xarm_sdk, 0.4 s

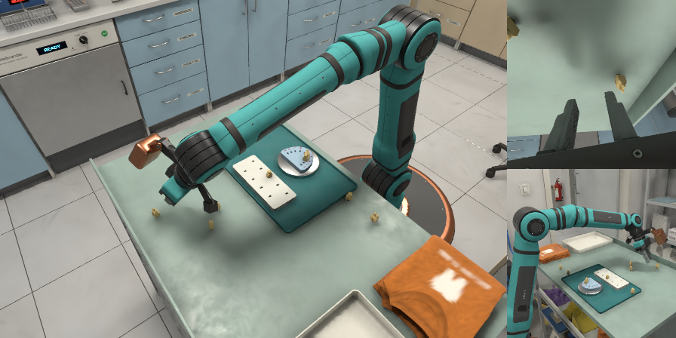R 774 -243 73, 11 -50 -86, 98 21 0, 33. Camera 1004 286 732, -47 -50 -72, -72 69 -1
arm.set_servo_cartesian([774.4, -243.0, 72.7, -179.8, 30.7, 102.4])
arm.set_gripper_position(259)

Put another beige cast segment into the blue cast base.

arm.set_servo_cartesian([830.5, -261.1, 57.7, -180.2, 38.0, 92.3])
